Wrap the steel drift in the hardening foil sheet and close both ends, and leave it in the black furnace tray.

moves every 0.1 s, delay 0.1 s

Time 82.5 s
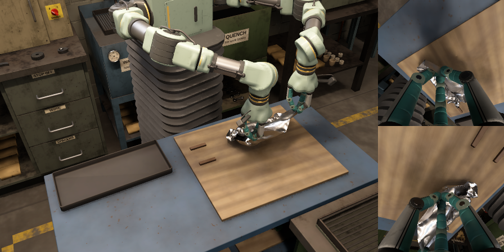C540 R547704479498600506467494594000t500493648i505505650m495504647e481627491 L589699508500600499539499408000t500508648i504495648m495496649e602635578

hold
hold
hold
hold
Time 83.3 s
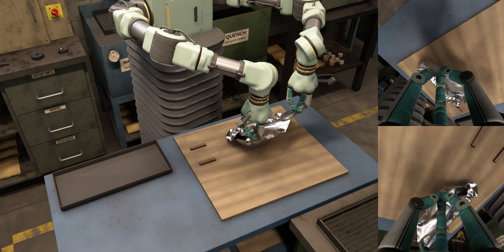C540 R547704479498600506467494594000t500493648i505505650m495504647e481627491 L589699508500600499539499408000t500508648i504495648m495496649e602635578

hold
hold
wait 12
R497498503 L498499502
R495497505
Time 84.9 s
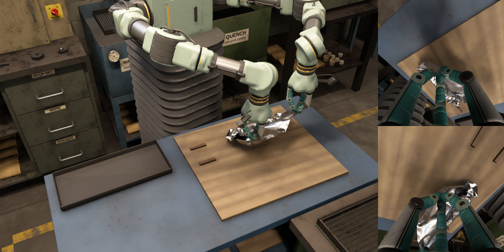C540 R547704479498600506467494594000t500493648i505505650m495504647e481627491 L589699508500600499539499408000t500508648i504495648m495496649e602635578

R493496506499499500500 L498499503
R492495507
R492495507499499499500 L497498503
R493495508499499499500
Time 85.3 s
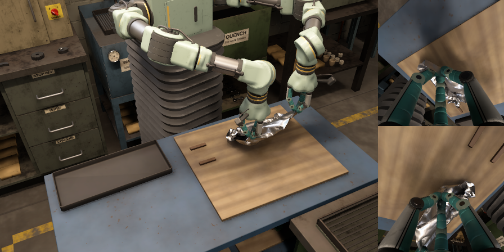C540 R545703481498600505466495594000t500493648i505505650m495504647e479626491 L589699508500600499539499408000t500508648i504495648m495496649e602635578

R493496508 L497498503
R493496507 L497498503
R493496507499499500500 L497498504
R493495507 L497498504501500499500
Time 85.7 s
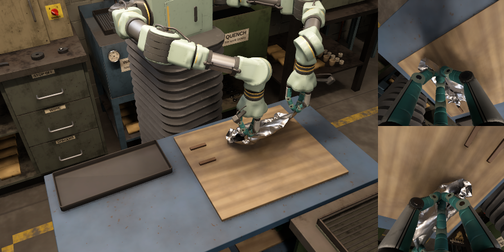C540 R544702483499600504465496594000t500493648i505505650m495504647e476624489 L588699509500600499539499408000t500508648i504495648m495496649e603635578

R494495507499499500500
R494496507499499500500 L497498504
R494495507499499499500 L497498504
R493495507498499499500 L497498504
